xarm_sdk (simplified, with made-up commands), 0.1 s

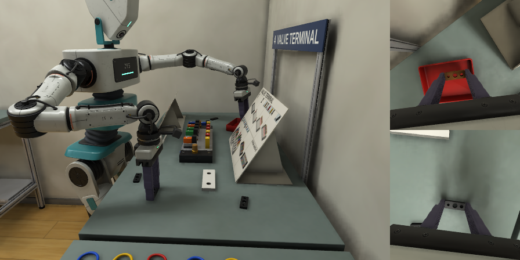R 416 -381 14, 0 0 -100, 14 -99 0, 55. L 650 331 66, 14 3 -99, -25 -97 -6, 55. Base. Camera 731 -1028 454, -25 92 -32, 97 26 -1
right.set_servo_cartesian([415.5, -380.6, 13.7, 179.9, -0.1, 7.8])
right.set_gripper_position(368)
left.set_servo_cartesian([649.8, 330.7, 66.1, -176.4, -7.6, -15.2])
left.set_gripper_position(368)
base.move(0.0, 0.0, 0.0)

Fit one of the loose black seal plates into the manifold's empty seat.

right.set_servo_cartesian([415.8, -380.6, 13.6, 180.0, 0.0, 7.8])
right.set_gripper_position(302)
left.set_servo_cartesian([665.4, 354.2, 40.9, -175.7, -8.9, -14.2])
left.set_gripper_position(297)
base.move(-0.2, 0.0, 0.0)
